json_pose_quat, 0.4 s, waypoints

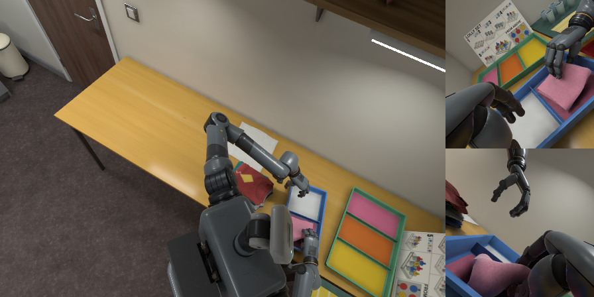R 470 -36 870, 40 51 -76, 48 60 64, 10, tips 17 33 124, 25 59 125, 6 59 125, -13 52 121. L 486 162 971, 0 0 -100, -65 76 0, 55, tips 16 -11 124, 27 -82 125, 6 -83 125, -16 -83 121. Base. Camera -136 -54 2115, 29 42 -86, 91 -40 11
{"right": {"position": [0.470, -0.036, 0.870], "rotation": [0.112, 0.310, 0.887, 0.324], "gripper": 0.010, "thumb": [0.017, 0.033, 0.124], "index": [0.025, 0.059, 0.125], "middle": [0.006, 0.059, 0.125], "ring": [-0.013, 0.052, 0.121]}, "left": {"position": [0.486, 0.162, 0.971], "rotation": [0.001, 0.345, -0.939, 0.000], "gripper": 0.055, "thumb": [0.016, -0.011, 0.124], "index": [0.027, -0.082, 0.125], "middle": [0.006, -0.083, 0.125], "ring": [-0.016, -0.083, 0.121]}, "base": [0.000, 0.000, 0.000]}

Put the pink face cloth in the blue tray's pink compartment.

{"right": {"position": [0.472, -0.035, 0.859], "rotation": [0.111, 0.310, 0.890, 0.316], "gripper": 0.000, "thumb": [0.017, 0.036, 0.123], "index": [0.025, 0.057, 0.124], "middle": [0.006, 0.058, 0.125]}, "left": {"position": [0.486, 0.163, 0.971], "thumb": [0.017, -0.011, 0.124], "middle": [0.006, -0.082, 0.125], "ring": [-0.016, -0.082, 0.121]}}
